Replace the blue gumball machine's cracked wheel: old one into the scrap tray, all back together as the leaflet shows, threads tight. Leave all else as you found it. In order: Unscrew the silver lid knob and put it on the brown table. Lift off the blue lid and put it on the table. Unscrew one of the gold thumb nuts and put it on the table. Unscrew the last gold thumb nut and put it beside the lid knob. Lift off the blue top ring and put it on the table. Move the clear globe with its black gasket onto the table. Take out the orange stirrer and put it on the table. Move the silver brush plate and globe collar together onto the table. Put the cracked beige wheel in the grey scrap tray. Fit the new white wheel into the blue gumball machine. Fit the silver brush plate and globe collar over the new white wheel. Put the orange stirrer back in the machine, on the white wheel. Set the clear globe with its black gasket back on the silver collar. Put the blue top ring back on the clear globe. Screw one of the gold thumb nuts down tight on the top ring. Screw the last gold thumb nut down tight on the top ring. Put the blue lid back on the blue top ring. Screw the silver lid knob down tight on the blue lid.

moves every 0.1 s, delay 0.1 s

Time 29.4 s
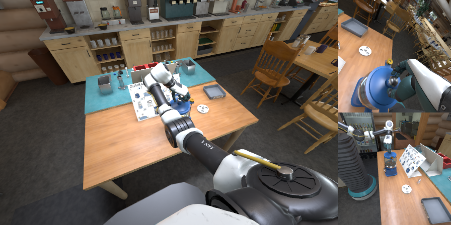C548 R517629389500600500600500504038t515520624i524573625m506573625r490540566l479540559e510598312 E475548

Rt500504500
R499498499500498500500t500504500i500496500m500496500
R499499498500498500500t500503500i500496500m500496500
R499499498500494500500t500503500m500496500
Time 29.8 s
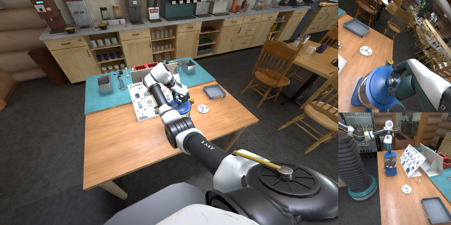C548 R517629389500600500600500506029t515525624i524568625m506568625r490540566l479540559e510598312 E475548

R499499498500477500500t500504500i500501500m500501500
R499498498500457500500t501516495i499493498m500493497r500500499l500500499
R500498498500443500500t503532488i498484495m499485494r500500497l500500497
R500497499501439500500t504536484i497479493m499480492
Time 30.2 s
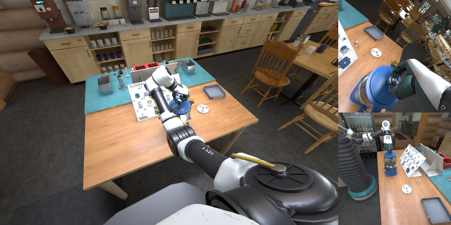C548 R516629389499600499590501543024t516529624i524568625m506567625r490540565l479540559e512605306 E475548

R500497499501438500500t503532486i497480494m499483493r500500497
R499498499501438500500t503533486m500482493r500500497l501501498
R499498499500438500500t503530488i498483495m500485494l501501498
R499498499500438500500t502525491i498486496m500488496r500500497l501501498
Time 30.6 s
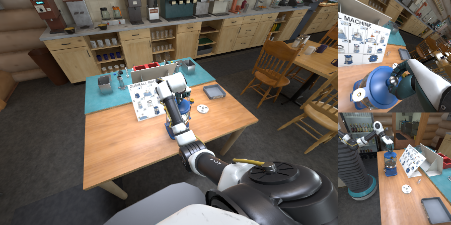C547 R516629389500600499530501595022t515529624i523566625m506565625r490540562l479540556e524617298 E475548

R499498499500438500500t501520493i499489497m500490496r500501497l500500498
R499498499500440501500t501515496i499492498m500493498l500500498
R499498499500440501500t500511497i499494498m501495498r500501497l500500498
R499498498499440501500t500509498i499495499m501496499l500501498
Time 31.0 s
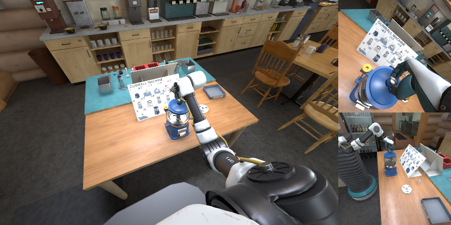C547 R516629389501600500450501587023t515528624i524566625m506565625r490541558l479541553e544617300 E475548

R499498498499439501500t500509498m501497499r500501498
R499498498499440501500t500511497i499494498m500495498
R499498498500443501500t501514496i499492498m500494497r500502499
R499498498500446501500t501515496
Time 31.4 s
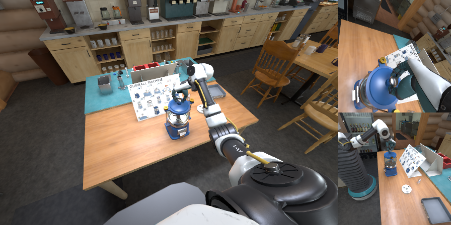C548 R516629389501600499403501525024t515527624i523566625m506565625r490542556l478542551e552606310 E475548

R499498498500451501500t502518495i499491498m500492497
R499498498500460500500t502521493i499490497m500491497
R499498497500470500500
R499498497500484500500i499489497
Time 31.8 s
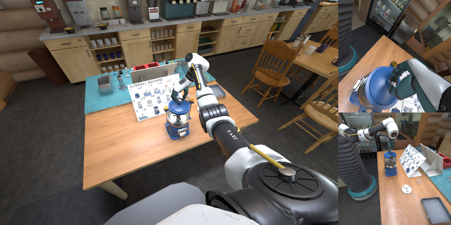C548 R517629389500600500406500465023t515528624i524566625m506565625r490543556l478542551e541591322 E475548

Rt502521494i498490497
hold
hold
Rt502517495i499492498m500493498
R499498497500504499500t501508498i500496499m500497499
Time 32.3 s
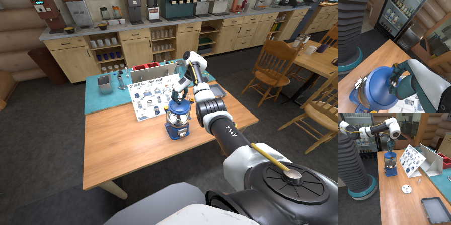C548 R517629389500600499410499456023t515527624i523565625m506565625r490543556l478542551e538586324 E475548

R499498497500517499500t500499500i500501500m500501500
R500499498501530499500t500498500i500503500m500503500
R500499497501539500500t501497500i500505500m500505500
R500499497500547500500t502495500i500507500m500507500r500498502l500499502
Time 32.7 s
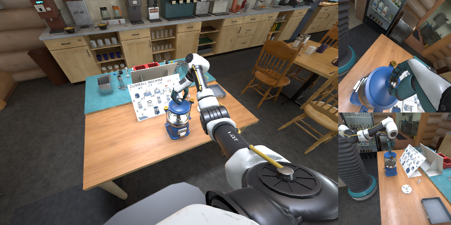C548 R517629389501600500402501480028t514524624i524567625m506567625r490543556l478542551e543593321 E475548

R500498498500554500500t501495500m500506500r500497504l500499503
R499498499500559500500t500497500r500498506l501497504
R498498499501561500500r500499504l501499505
R497498498501561500500l500500503
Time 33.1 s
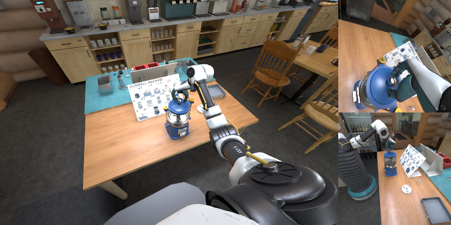C548 R516629389501600499413501550039t515520624i524573625m506573625r490540561l479539555e552607309 E475548

R498498499501560500500r500500502l500500503
R499499499500560500500r500500502
R499499499500560499500l500500502
R499499499500561499500r500500502l500500502
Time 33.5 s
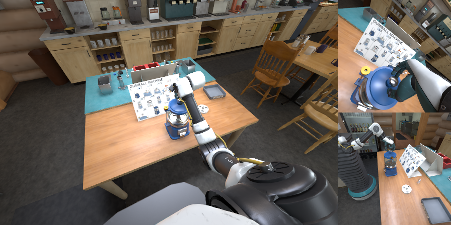C547 R516629389499600499476500597039t515520624i524573625m506574625r490540563l479539558e543617299 E475548

R499499499500561499500r500500502
R499499498500562499500
R499499498499562498500
R499498499499563498500
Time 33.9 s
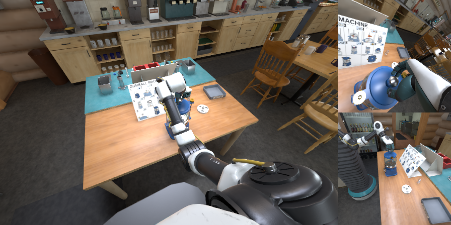C547 R517629389498600500554501584039t515520624i524573625m506574625r490540565l478539560e523617298 E475548

R499498499499563499500
R500497499499556499500
R500497498499544499500
R500496498500528499500
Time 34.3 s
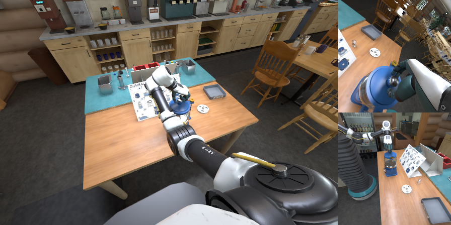C548 R517629389499600500598501521039t515520624i524573625m506574625r490540565l478539560e512604307 E475548

R500497497500513499500
hold
R499498498
hold
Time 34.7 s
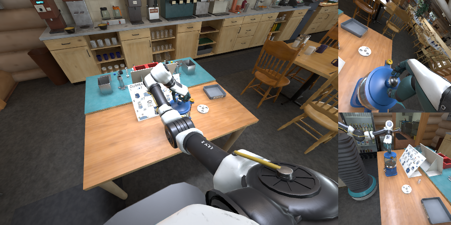C548 R517629389500600500600500504039t515520624i524573625m506574625r490540565l478539560e510598312 E475548

Rt500505500i500496500m500496500
hold
R499498499500499500500i500496500m500496500
R500498499500498500500t500504500i500496500m500496500
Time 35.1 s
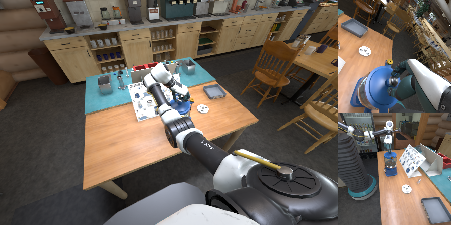C548 R517629389500600500600500504032t515524624i524570625m506570625r490540565l478539560e510598312 E475548

R500498498500498500500t500504500i500496500m500496500
R500498498500498500500i500496500m500496500
R500498498500493500500t500507498m500497499l501500499
R499498498500475500500t501519494i499492498m500493497r500501498l501500497
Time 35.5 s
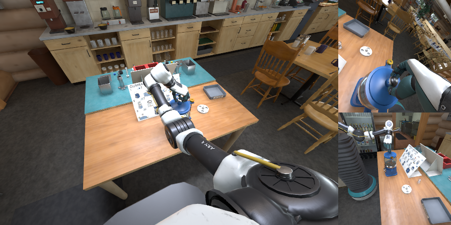C548 R517629389500600500600500507026t515526625i524567625m506567625r490540565l478539560e510598311 E475548

R499499498500455501500t502527490i498489496m499489495r500500497
R500498498500443500500t502524492
R500498498501438500500t502525491i498487496m499487495r500500497l500500497
R500498498501438500500t502528490i498485496m500486495r500500497
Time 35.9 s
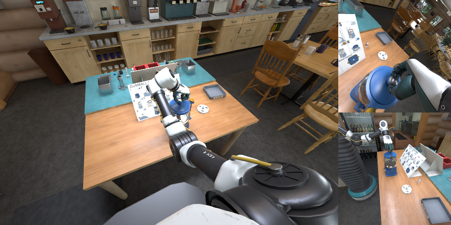C548 R517629389500600499579501561023t516529624i523566625m506566624r491540563l479539557e515609303 E475548

R500498499500437500500t501530488i498484495m500485494
R500498499500438500500t501529489r499500497l501501498
R500498499500437500500t500526491i498486496m500487495l501501498
R499498499500438501500t500522492i499488496m500489496r500501497l500501498
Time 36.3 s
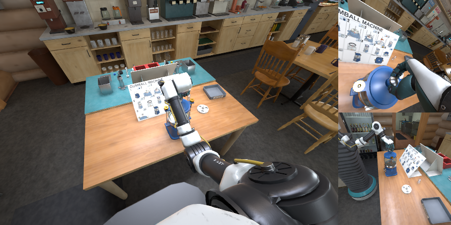C547 R517629389500600499508501600022t516529624i523566625m506566624r490540559l479540554e529618297 E475548

R499498499500439501500t499518494i499491497m500491497r500501498l500500498
R499498498500439501500t499516495i499492498m500493498r500501498l500501498
R499498498499439501500t500515496i499494499
R499498499499439501500r500501499l500501499
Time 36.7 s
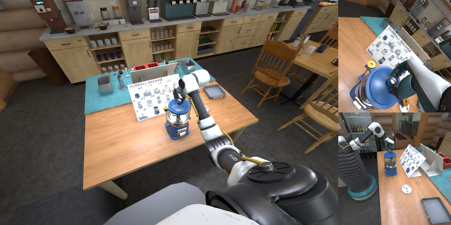C547 R516629389501600500432501574023t515528624i524566625m506566625r490541557l479541552e548615302 E475548

R499499499499440501500i499493498r500502499
R499498499499443501500
R499499499499447501500i499494498
R499498499500452501500t501517495
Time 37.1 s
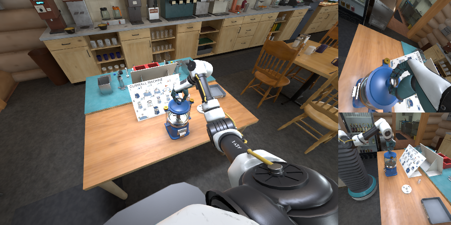C548 R516629389501600500400501504023t514527624i524565625m506566625r490543556l478541551e550602314 E475548

R499498499500461500500t501519494i499493498m500492497
R498498498500472500500
R498498498500485500500t501521494i499492498m500491497
Ri499491498
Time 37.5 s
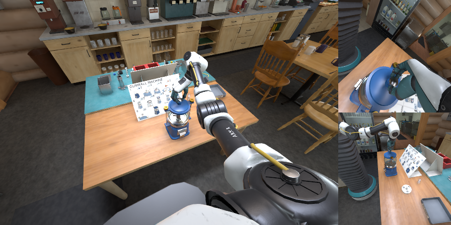C548 R517629389500600499409500458023t515527624i524565625m506565625r490543556l478541551e539588324 E475548

hold
Ri498492498
Rt500517495i498494498m500493497
Rt500507498i499498499m500497499
R499499498500503499500t500499500i501501500m500501500
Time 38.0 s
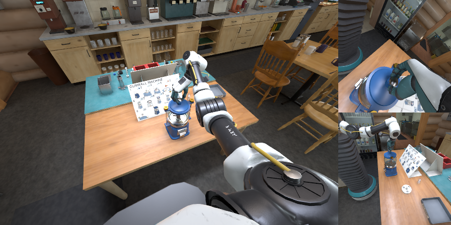C548 R516628389500600499410499456023t515527624i523565625m506565625r490543556l478541551e537586325 E475548

R499499499501514499500t500498500i501503500m500503500
R500499499501528499500t500496500i501505500m500505500
R500499498500538500500t500495500i500508500m500507500r500499504l500500502
R501499497500545500500t500495500l500499503
